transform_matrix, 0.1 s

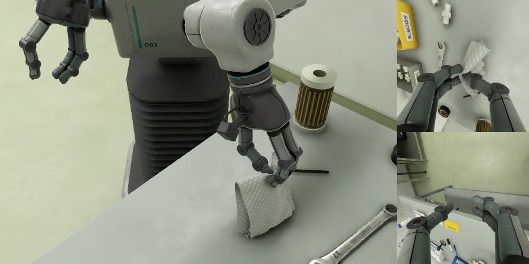R 576 -210 1082, 35 -35 -87, -61 62 -50, 32, tips 0 -25 146, 12 24 147, -12 24 146. L 764 162 1012, 24 25 -94, -64 -69 -35, 0, tips 0 8 143, 12 -9 145, -12 -8 145. Camera 1218 41 1493, -75 1 -66, 2 100 0
right matrix: -0.709 -0.612 0.351 0.576 -0.705 0.616 -0.352 -0.210 -0.001 -0.497 -0.868 1.082; gripper: 0.032; thumb: 0.000 -0.025 0.146; index: 0.012 0.024 0.147; middle: -0.012 0.024 0.146
left matrix: 0.731 -0.640 0.238 0.764 -0.683 -0.686 0.252 0.162 0.002 -0.346 -0.938 1.012; gripper: 0.000; thumb: 0.000 0.008 0.143; index: 0.012 -0.009 0.145; middle: -0.012 -0.008 0.145

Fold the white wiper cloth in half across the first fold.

right matrix: -0.709 -0.612 0.351 0.577 -0.705 0.615 -0.353 -0.210 0.000 -0.498 -0.867 1.082; thumb: 0.000 -0.026 0.145
left matrix: 0.731 -0.620 0.286 0.778 -0.683 -0.666 0.300 0.176 0.004 -0.414 -0.910 1.024; thumb: 0.000 0.006 0.142; index: 0.012 -0.006 0.144; middle: -0.012 -0.006 0.144
